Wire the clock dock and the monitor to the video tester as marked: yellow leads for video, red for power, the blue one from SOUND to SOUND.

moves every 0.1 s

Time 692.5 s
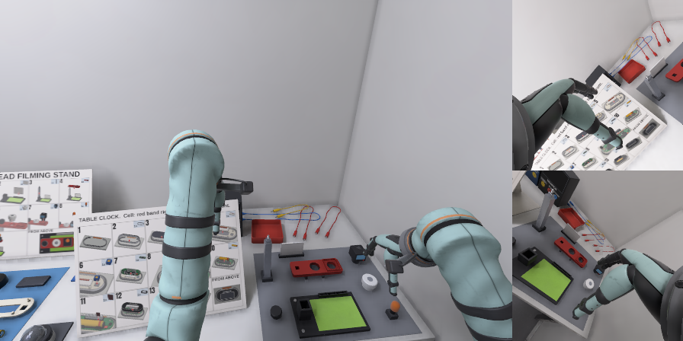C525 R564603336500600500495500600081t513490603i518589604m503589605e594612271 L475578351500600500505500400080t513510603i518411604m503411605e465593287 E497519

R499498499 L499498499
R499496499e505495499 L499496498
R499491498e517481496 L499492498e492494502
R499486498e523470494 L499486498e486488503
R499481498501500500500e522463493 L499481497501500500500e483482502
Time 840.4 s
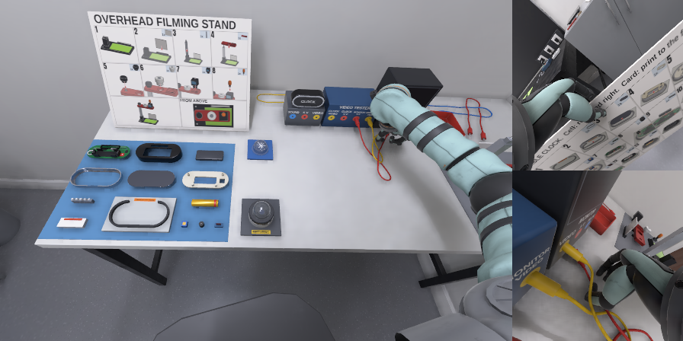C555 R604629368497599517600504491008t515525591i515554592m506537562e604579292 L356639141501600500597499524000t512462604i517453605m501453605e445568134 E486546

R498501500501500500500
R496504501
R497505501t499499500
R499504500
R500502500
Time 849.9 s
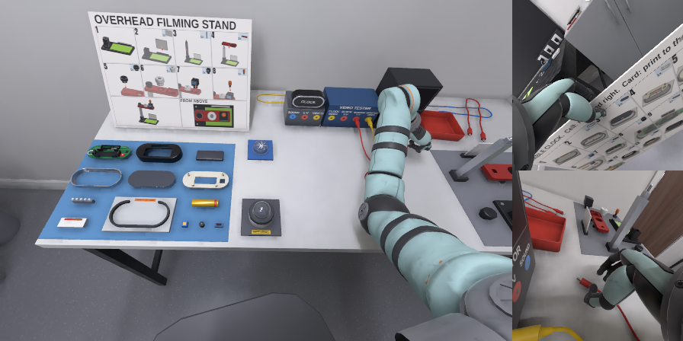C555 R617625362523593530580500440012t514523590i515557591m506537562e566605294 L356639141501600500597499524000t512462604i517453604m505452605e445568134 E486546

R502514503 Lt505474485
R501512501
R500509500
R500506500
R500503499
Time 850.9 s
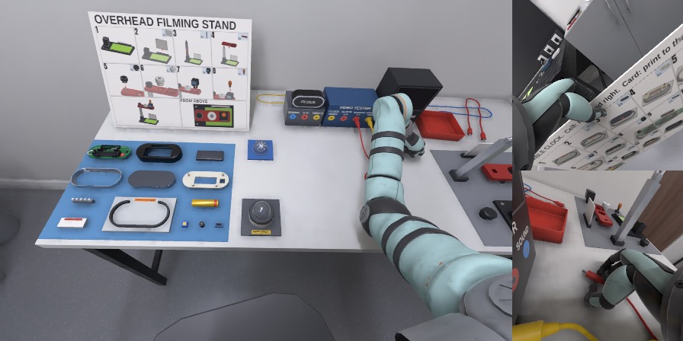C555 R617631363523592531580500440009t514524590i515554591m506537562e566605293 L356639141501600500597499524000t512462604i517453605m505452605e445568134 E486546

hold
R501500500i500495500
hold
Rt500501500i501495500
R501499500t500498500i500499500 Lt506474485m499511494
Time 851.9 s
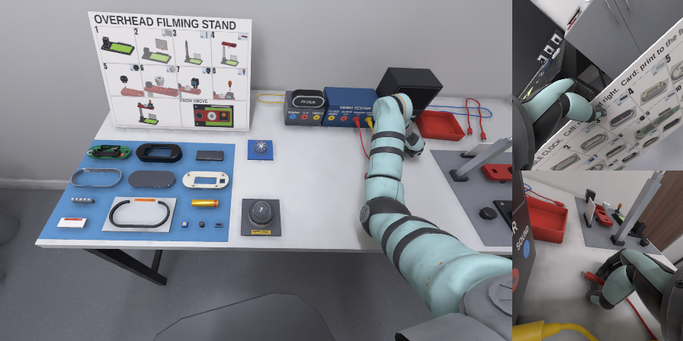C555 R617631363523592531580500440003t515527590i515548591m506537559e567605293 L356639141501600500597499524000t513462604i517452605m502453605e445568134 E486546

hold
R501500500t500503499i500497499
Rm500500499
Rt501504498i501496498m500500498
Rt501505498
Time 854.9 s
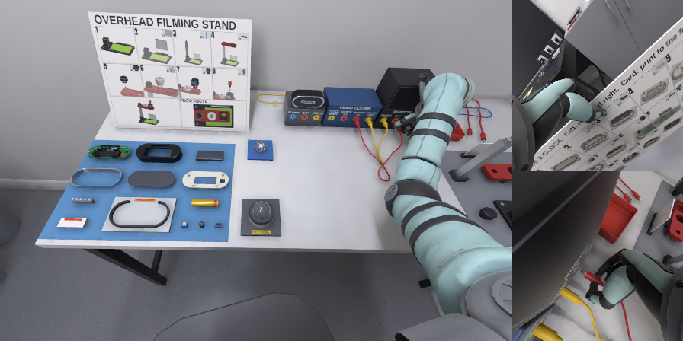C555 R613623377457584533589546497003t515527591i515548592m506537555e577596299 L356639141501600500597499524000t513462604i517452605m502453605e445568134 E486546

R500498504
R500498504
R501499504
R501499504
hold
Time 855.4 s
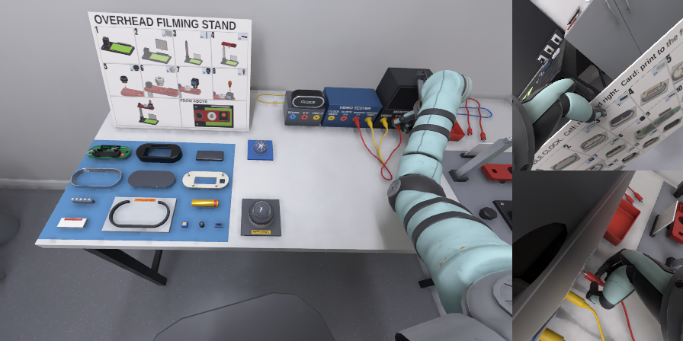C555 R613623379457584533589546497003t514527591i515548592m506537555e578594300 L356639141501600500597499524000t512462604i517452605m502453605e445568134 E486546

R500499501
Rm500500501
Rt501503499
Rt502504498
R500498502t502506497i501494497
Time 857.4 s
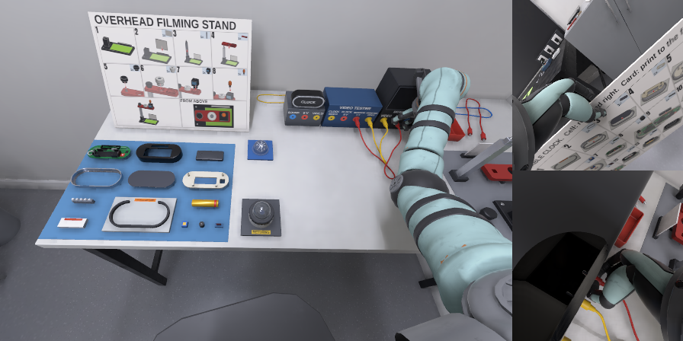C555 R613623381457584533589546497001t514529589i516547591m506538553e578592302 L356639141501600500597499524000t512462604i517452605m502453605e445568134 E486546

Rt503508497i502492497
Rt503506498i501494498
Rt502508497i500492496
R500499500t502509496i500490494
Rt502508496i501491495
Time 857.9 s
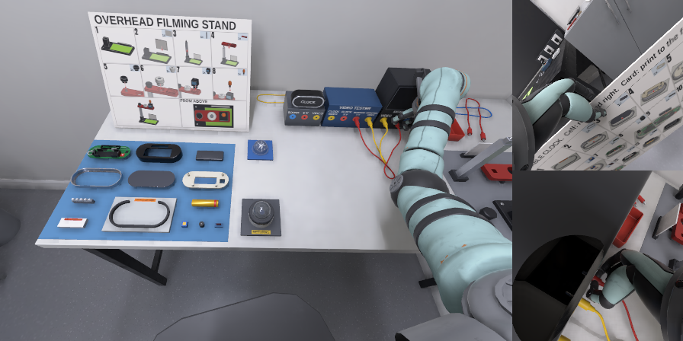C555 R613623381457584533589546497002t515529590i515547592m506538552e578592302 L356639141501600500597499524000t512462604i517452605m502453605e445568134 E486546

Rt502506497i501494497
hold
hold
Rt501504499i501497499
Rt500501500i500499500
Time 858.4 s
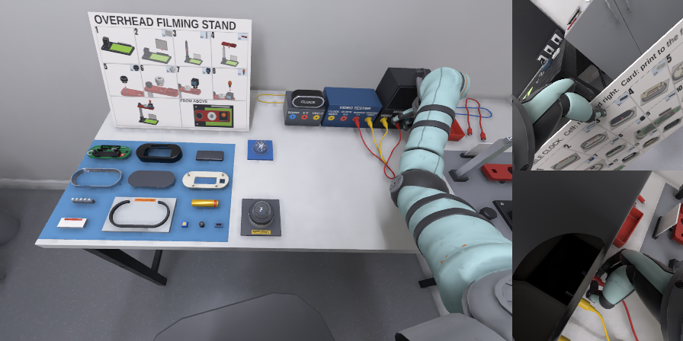C555 R613623381457584533589546497002t515528590i515547592m506538552e578592302 L356639141501600500597499524000t512462604i517452605m502453605e445568134 E486546

Rt500499500i500501500
Rt500498500i500501500
Rt500498499i500502499
Rt500497500i499503499
Rt500493501i499508499m500499504
Rt500496501m500499505
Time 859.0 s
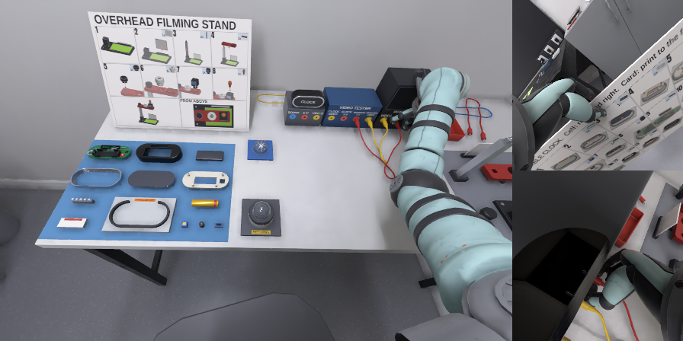C555 R612623381457584533589546497009t514523590i515552591m506538553e578592302 L356639141501600500597499524000t512462604i517452605m502453605e445568134 E486546

Rt500499500i500504500
Rm499500505
R502495496m499500505
R505489491
R508482489m500500503
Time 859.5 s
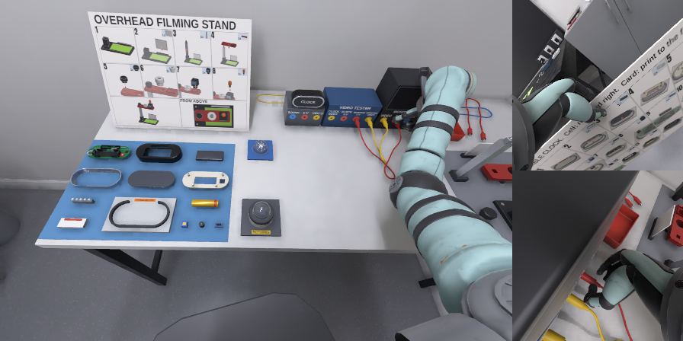C555 R614621380457584533589546497012t514522590i515556591m505537561e578593301 L356639141501600500597499524000t512462604i517452605m502453605e445568134 E486546

R511475489
R515467491e508489505
R521461495
R528461498
R536467498
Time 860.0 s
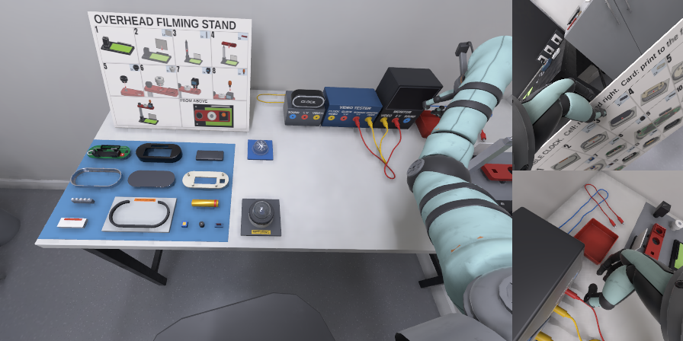C555 R626602376457584533589546497012t514522590i515556591m505537563e583584304 L356639141501600500597499524000t512462604i517452605m502453605e445568134 E486546

R541475497
R543481497
R534487497
R516494498
R503497499
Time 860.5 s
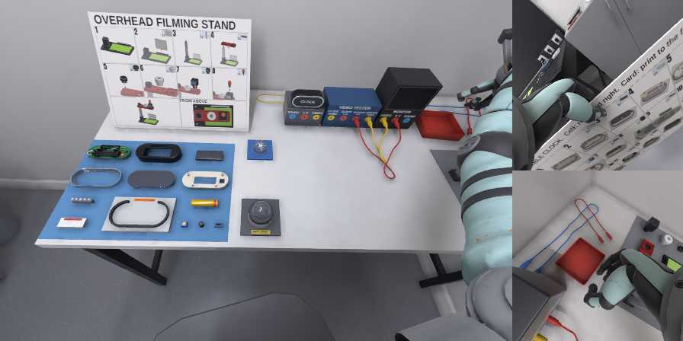C555 R641595375457584533589546497012t514522590i515556591m505537563e595568304 L356639141501600500597499524000t512462604i517452605m502453605e445568134 E486546

hold
hold
hold
R499497501
R489484512504498500500
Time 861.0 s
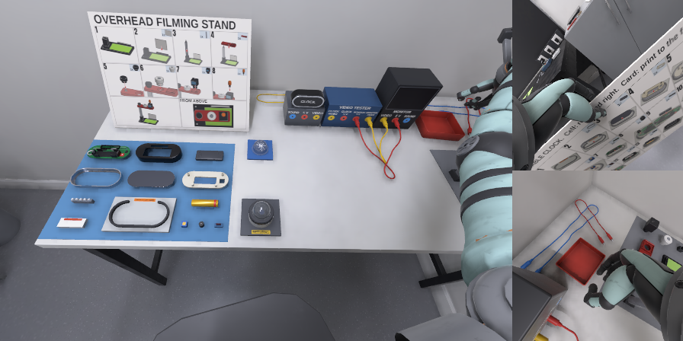C555 R640594376457584534589546498012t514522590i515556591m505537563e595568304 L356639141501600500597499524000t512462604i517452605m502453605e445568134 E486546

R465452533514492499500
R438417549523486497500e473485520
R429403545525484497500e470480520
R445423527520487498500e477483515
R474461510510494500500
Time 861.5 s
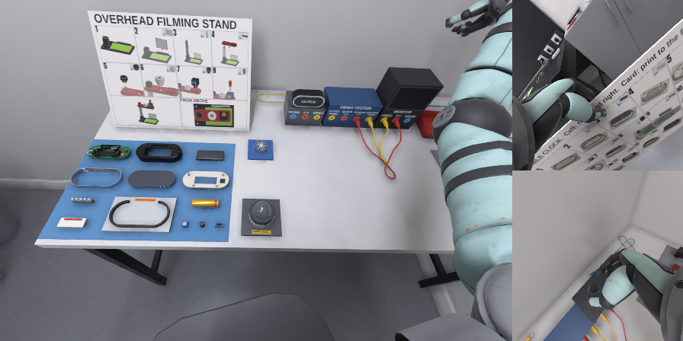C555 R613556396452571551587536532012t514522590i515556591m505537563e584560313 L356639141502600500597499524000t512462604i517452605m502453605e446568134 E486546

hold
hold
R502499499
R500498499501500500500
B500496500
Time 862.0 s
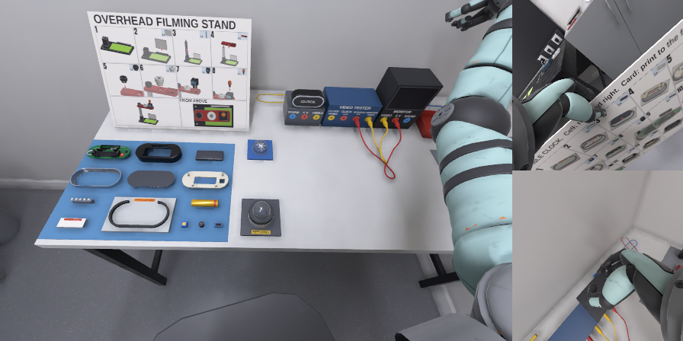C555 R612555396451570552587537533012t514522590i515556591m505537563e582560313 L356639141501600500597499524000t512462604i517452605m502453605e445568134 E486546

B499487500
B498477500
B498468500
B498460500
B497452500
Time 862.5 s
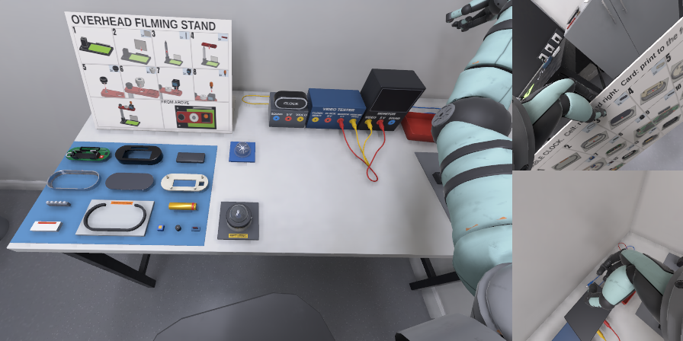C555 R613555396451570552587536533012t514522590i515556591m505537563e583560314 L356639141501600500597499524000t512462604i517453605m502453605e446567134 E486546

B496445500
B496440500
B496436500
B496434500
B496433500
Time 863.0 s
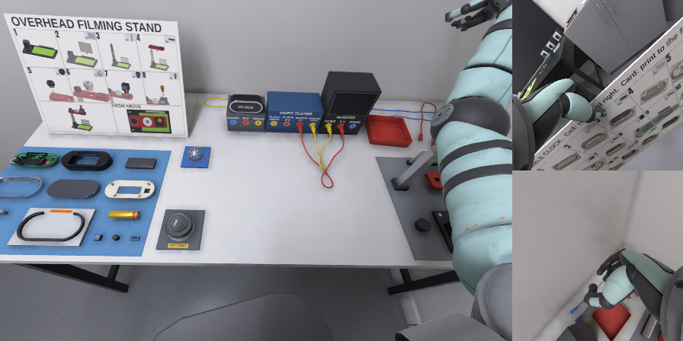C555 R612555396451570552587537533012t514522590i515556591m505537563e578560313 L356639141501600500597499524000t512462604i517453605m502453605e442568133 E486546

B496433500
B496435500
B496438499
B496443499
B497449500
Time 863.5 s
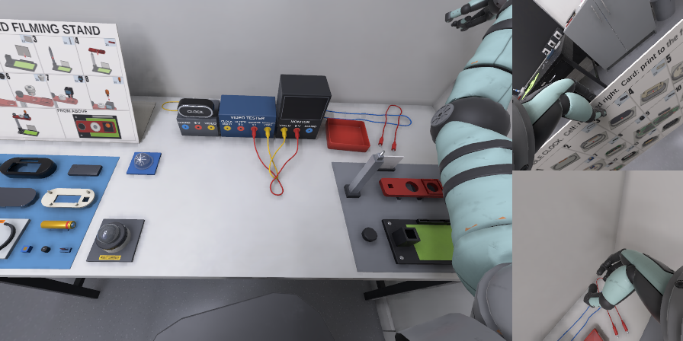C555 R612556396451570552587537533012t514522590i515556591m505537563e578560313 L355638141501600500597499524000t512462604i517452605m502453605e442568133 E486546

B498456500
B498465500
B498474500
B499483500
B499493500
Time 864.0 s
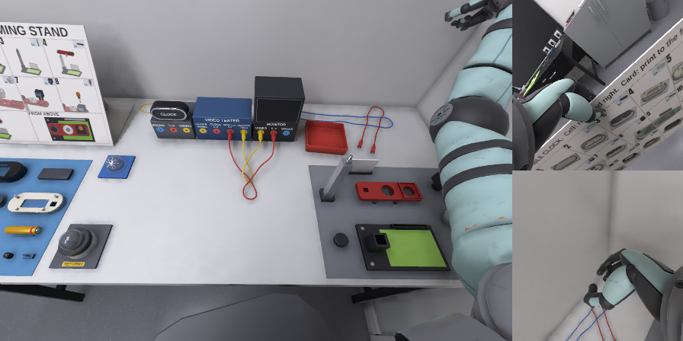C555 R611556396451570552587537533012t514522590i515556591m505537563e580560313 L355638141501600500597499524000t512462604i517452605m502453605e443568134 E486546

hold
hold
hold
hold
hold
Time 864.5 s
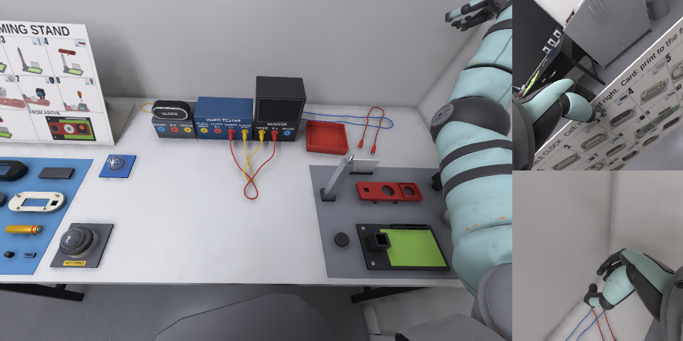C555 R612555396451570552587537533012t514522590i515556591m505537563e582560314 L356639141501600500597499524000t512462604i517452605m502453605e446568134 E486546

hold
hold
hold
R499499499500499500500
R498502499499496498500
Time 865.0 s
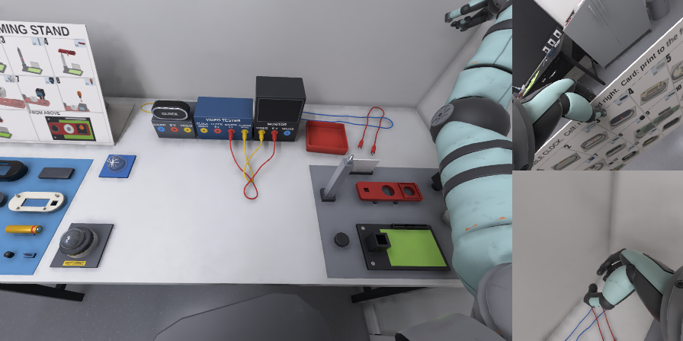C555 R612556396450570551587536534012t514522590i515556591m505537563e582560313 L356639141501600500597499524000t512462604i517452605m502453605e445568134 E486546

R494509500497490495500
R488517500496481493500
R483525498495473490500
R480532496494466487500
R479537494494459486500
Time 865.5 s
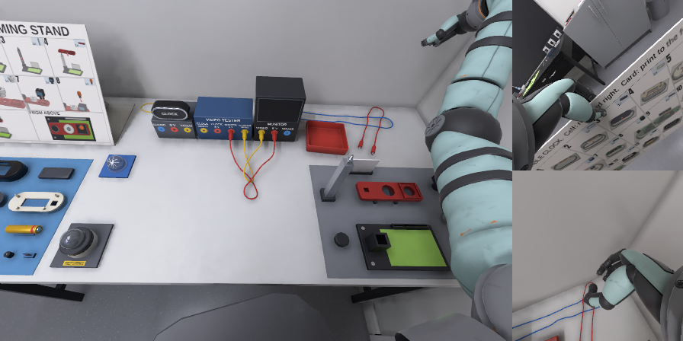C555 R604568395448582524572527564012t514522590i515556591m505537563e582564312 L356639141501600500597499524000t512462604i517452605m502453605e445568134 E486546

R478543491495454486500e506513494
R478546487497450487500e507516493
R480548484500447488500e505516493
R483549482502446490500e504516492
R485547480505448493500e505515492
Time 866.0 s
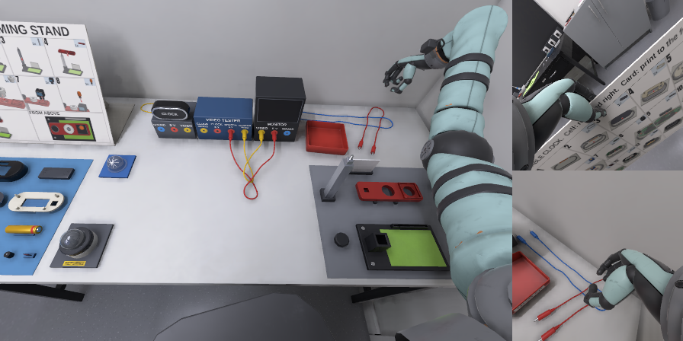C555 R594594386472594480495520598012t514522590i515556591m505537563e585573309 L356639141501600500597499524000t512462604i517452605m502453605e445568134 E486546

R487545480507450495500e505515492
R490540481509454497500e504513492
R492536482510459500500e504512493
R493531484510465501500e504510493
R495525487509472502500e503508494
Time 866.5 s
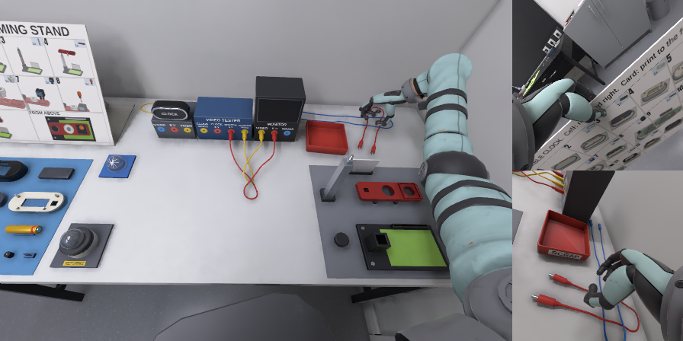C555 R589618376495599484421506561012t514522590i515556591m505537563e587581304 L356639141501600500597499524000t512462604i517452605m502453605e445568134 E486546

R496518489508479502500e502506496
R497512493506486502500e501504497
R499505496503493501500e501501499
R500501498e501501500
hold
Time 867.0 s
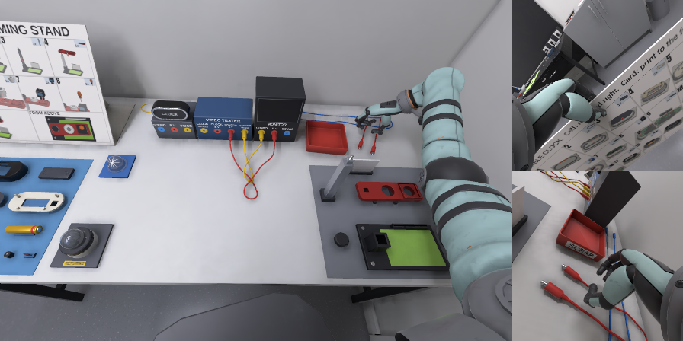C555 R588623374495599491411500546012t514522590i515556591m505537563e588583303 L356639141501600500597499524000t512462604i517452605m502453605e445568134 E486546

hold
hold
hold
R500505499500499500500
R500513498
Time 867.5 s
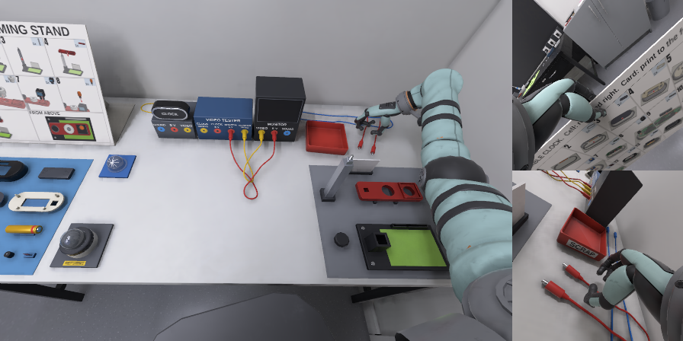C555 R588624374495599490411500546012t514522590i515556591m505537563e588583303 L356639141501600500597499524000t512462604i517452605m502453605e445568134 E486546

R499515497
R498513495
R496508490
R494503486
R493499485
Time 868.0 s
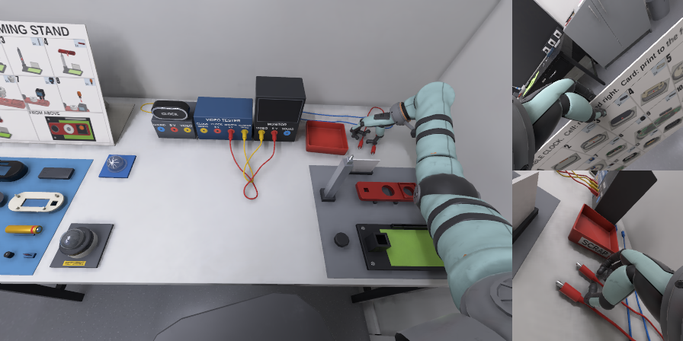C555 R586631370495599491411500546012t514522590i515556591m505537563e588590298 L356639141501600500597499524000t512462604i517452605m502453605e445568134 E486546

R494499486
R496501492
R499502498
Lt504473484m502510495
hold
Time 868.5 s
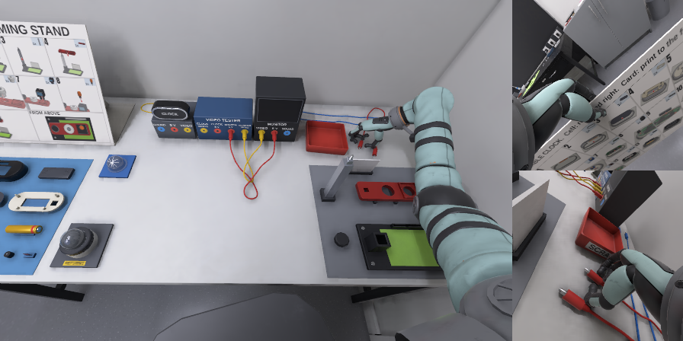C555 R584631367495599490411500546012t514522590i515556591m505537563e588594294 L356639141501600500597499524000t512462604i517452605m503452605e445568134 E486546

hold
Rt500505500i500496500
R500499499 Lm500509495
Ri500495500
Ri500496500
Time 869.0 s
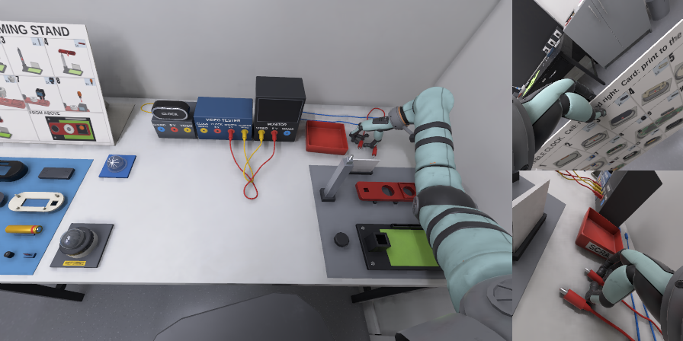C555 R584631367495599490411500546005t515527590i515552591m505537563e588594294 L356639141501600500597499524000t512462604i517452605m504452605e445568134 E486546

R500500500i500496500
Rt500501500i500496500
Rt500500501i500500501
Rt500500499i500499499m500500499
Rt501502498i501497498m500500497
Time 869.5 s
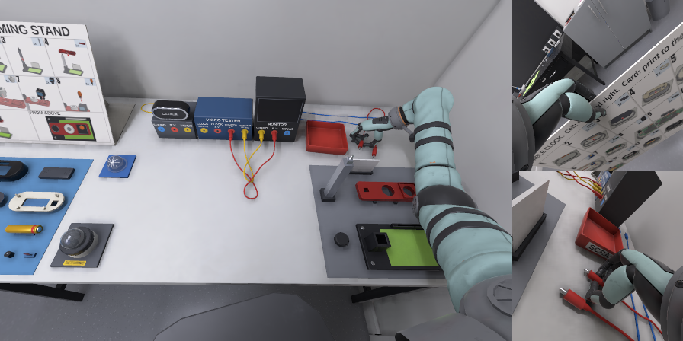C555 R584632367495599491411500546003t515527590i515550591m505537562e588594295 L356639141501600500597499524000t512462604i517452605m505452605e445568134 E486546

R501499499t501504498i501495498
Rm500500497
R500499500t500505499i500495499m500500497
hold
Rt500506498i501495498m500500497
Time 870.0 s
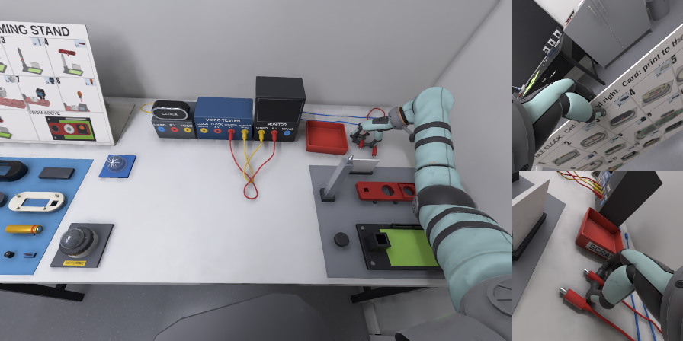C555 R584632367495599490411500546002t515528590i515548591m505537558e588594295 L356639141501600500597499524000t512462604i517452605m505452605e445568134 E486546

Ri501495498
Rm500500498
R500500499t501506498m500500498
Lt505474485m500510495
Rm500500498
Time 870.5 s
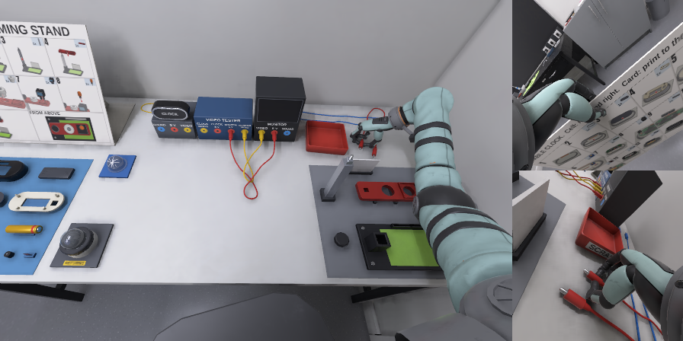C555 R584632367495599491411500546002t515528590i516548591m505537554e588594295 L356639141501600500597499524000t512462604i517452605m505452605e445568134 E486546

hold
hold
R500494499
R500488499
R501482500
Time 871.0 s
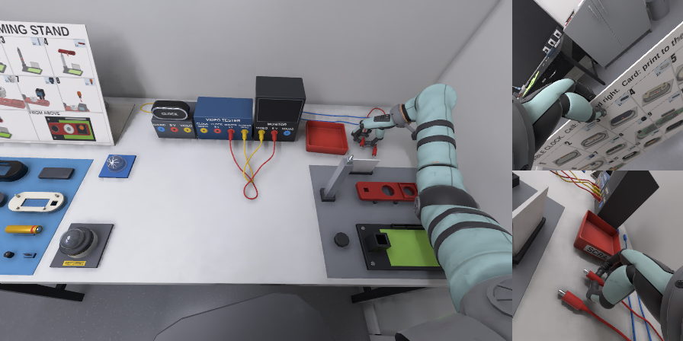C555 R584628367495599490411500546002t515528590i515548592m505537553e589594294 L356639141501600500597499524000t513462604i517452605m505452605e445568134 E486546

R501476500500501501500
R502468501500502501500
R503460503500504501500
R505455506500507502500
R508451508500510503500
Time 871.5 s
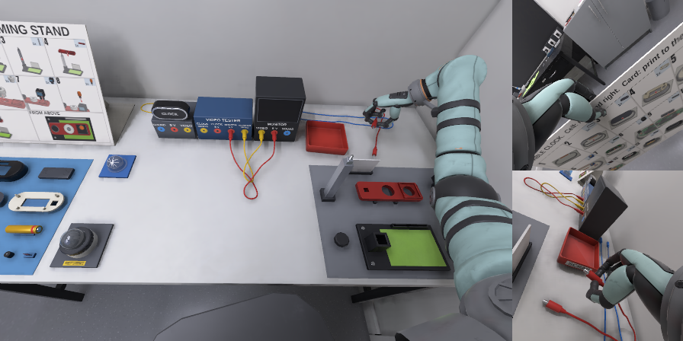C555 R586608369492599491415498553002t515528590i515548592m505537553e593588296 L356639141501600500597499524000t513462604i517452605m505452605e445568134 E486546

R509449510501513504500e508479508
R509448512501514504500e505478509
R510449513501515504500
R510449513502516504500
R510449512503516504500
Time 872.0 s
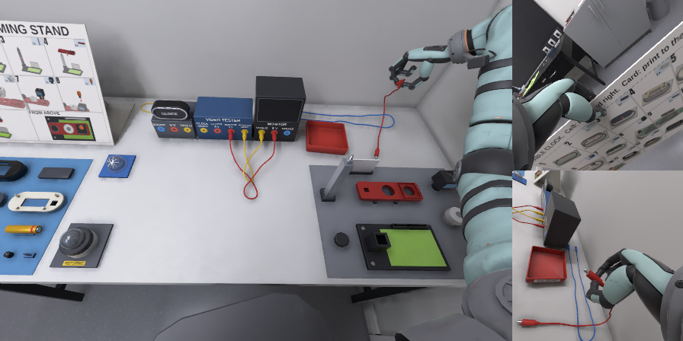C555 R591581376483598497434491575002t515528590i515548592m505537553e597574300 L356639141501600500597499524000t513462604i517452605m505452605e445568134 E486546

R510450511503515504500 Lt506474485
R510450512502515504500
R509450513503516503500e498472509
R509450513503516503500e496472509
R509450512503516503500e496469508
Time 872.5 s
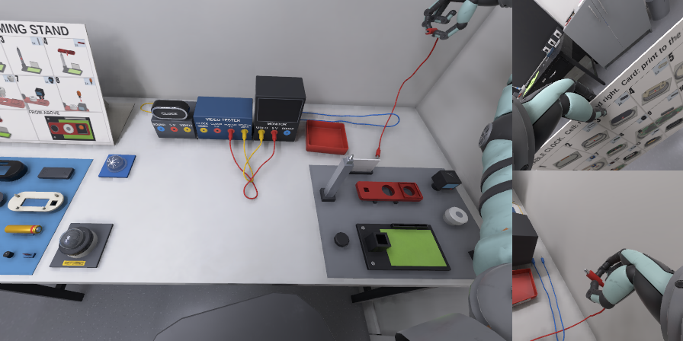C555 R595556383477597506457484589002t515529590i515548592m505537553e598558305 L356639141501600500597499524000t513462604i517452605m505452605e445567134 E486546

R510451512504516502500
R510450512504516502500
R509450512504516502500
R507450511505516502500
R503452505505517501500
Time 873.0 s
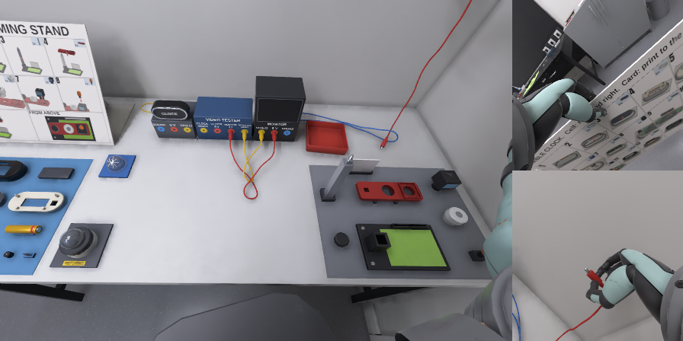C555 R601527391476595520489476597001t515529590i515548592m505537553e594538308 L356639141501600500597499524000t513462604i517452605m505452605e445568134 E486546

R496454496505518501500
R485461483505518501500
R476470471505517501500
R472480463504514501500
R470487459503512501500
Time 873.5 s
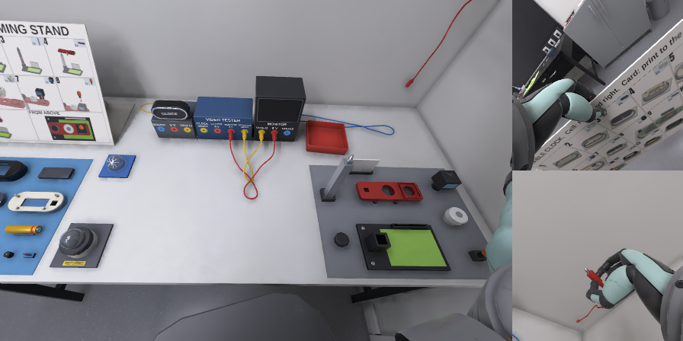C555 R592511380483592535518468593001t515529590i515548592m505537553e597541306 L356639141501600500597499524000t513462604i517452605m505452605e445568134 E486546

R470491459503512501500
R471491462502511501500
R475492469501509501500
R481494476501506501500
R490496486500503500500i501494496m500501499e503493496
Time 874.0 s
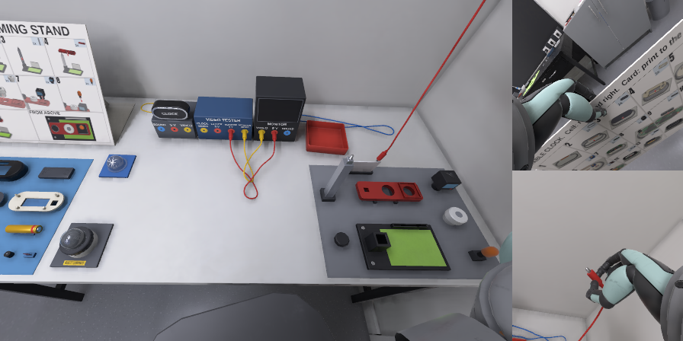C555 R577507362490590543536463586001t515529590i515548592m505537553e604540300 L356639141501600500597499524000t513462604i517452605m505452605e445568134 E486546

hold
hold
hold
hold
hold
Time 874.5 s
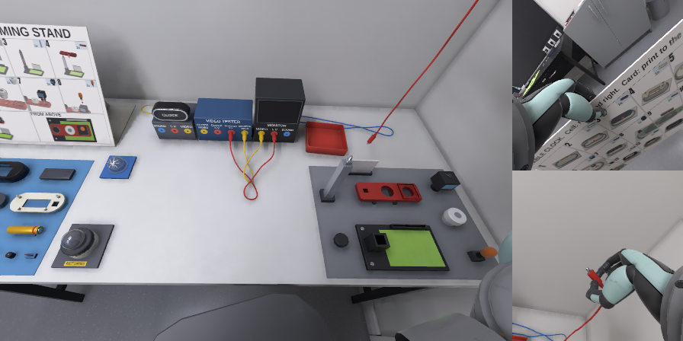C554 R577508362490590542536464586002t515529590i515548591m505538552e604540300 L356640142501600500597499524000t513462604i517452605m505452605e445568134 E486546

hold
hold
hold
hold
hold
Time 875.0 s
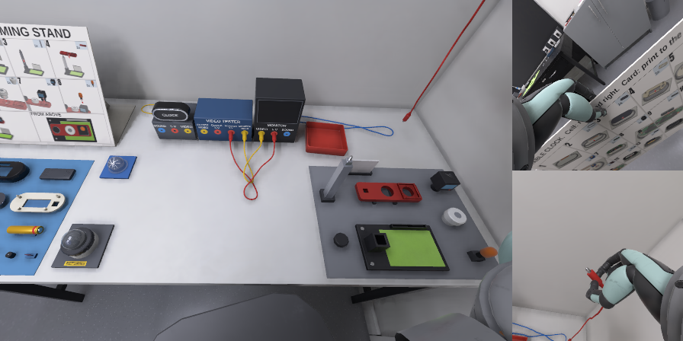C554 R577508362490590542536464586002t515529590i515548591m505538552e604540301 L356640142501600500597499524000t513462604i517452605m505452605e445568135 E486546

hold
Lm499511494
hold
hold
Lm500510495
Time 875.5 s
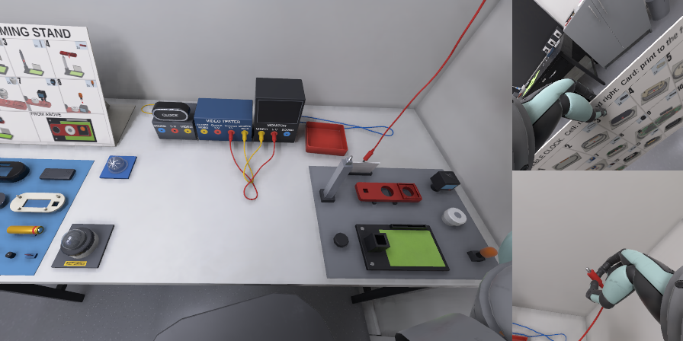C554 R577508362490590542536464586002t515529590i515548591m505538552e604540301 L356640142501600500597499524000t513462604i517452605m504452605e445568135 E486546

hold
hold
hold
hold
hold
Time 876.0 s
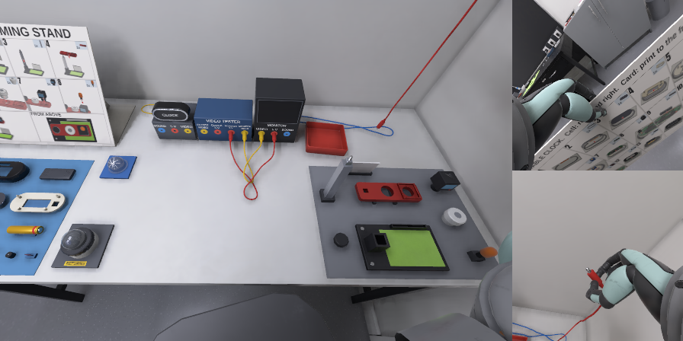C554 R577508362490590542536464586002t515529590i515548591m505538552e604540301 L356640142501600500597499524000t513462604i517452605m503452605e445568135 E486546

hold
hold
hold
B500501500
B501505500
